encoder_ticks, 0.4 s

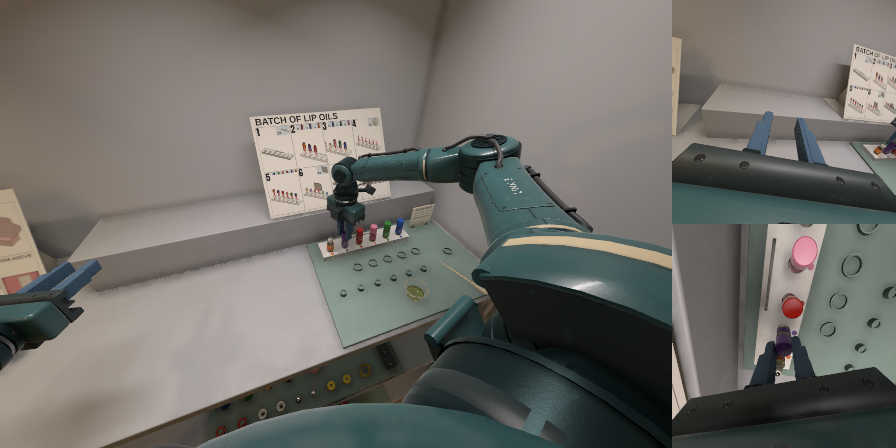R joints 95 58 -113 80 96 -73 105, 505 -399 84, 0 -1 -100, -99 -10 0, 21. L joints -61 136 33 118 -37 -43 -36, 561 141 245, 86 -50 -14, -50 -86 0, 32. Torso joints 415. Base. Head -37 38. Camera 97 -52 536, 63 -48 -61, -61 -79 0
3132,2706,767,2960,3138,1220,3244,21,1355,3594,2421,3392,1632,1556,1641,32,415,0,0,2048,1622,2478

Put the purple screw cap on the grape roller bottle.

3131,2702,757,2946,3152,1232,3831,13,1354,3595,2422,3390,1633,1557,1642,32,415,0,0,2048,1623,2477
